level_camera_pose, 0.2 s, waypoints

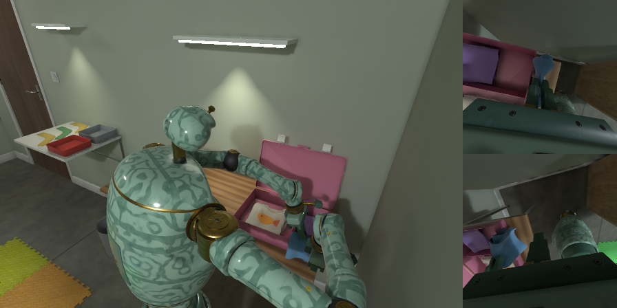R 280 715 563, 1 99 15, -46 14 -88, 0. L 287 735 724, 33 93 -14, -46 4 -89, 7. Base. Camera 877, 0 47 89, 100 -1 0
R570679391501599515454514412000 L572684431533593486454504411007 B500500500

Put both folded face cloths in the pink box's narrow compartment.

L576690439534593486454504411005
